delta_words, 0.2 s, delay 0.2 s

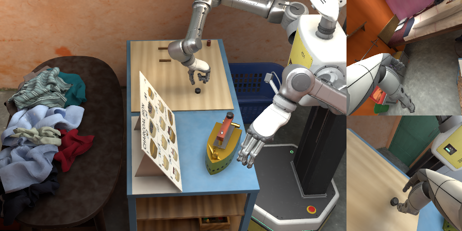R 166 1371 1595, 0 100 0, 99 0 17, 22, tips 14 24 134, 16 78 136, 7 47 80, -11 43 71. L 271 979 853, 0 100 0, 72 0 70, 104, tips 9 10 133, 25 -112 135, 7 -113 135, -11 -113 131. Base. Camera 1446, 2 71 71, 100 -3 0

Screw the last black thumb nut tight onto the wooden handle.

R left 1 down 20 away 2 tipaway 0t500500500i500500500m500500500r500501499 L right 0 B500500500
